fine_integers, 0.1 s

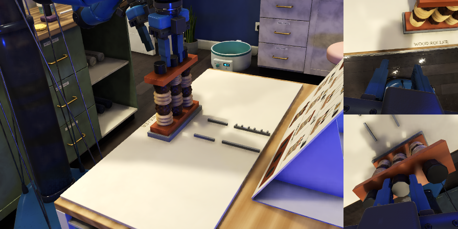R 609 129 203, 0 0 -100, -8 -100 0, 30. L 445 218 182, 42 0 -91, 0 -100 0, 41. Base. Camera 1271 -483 559, -64 58 -50, 70 71 -7
60869,12912,20265,31373,-1250,-23,2993,44539,21827,18206,30672,72,6786,4143,0,0,0

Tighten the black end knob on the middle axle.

60901,12885,20238,30237,-8479,-35,2604,44583,21845,18205,30692,95,6772,4143,6,1,1
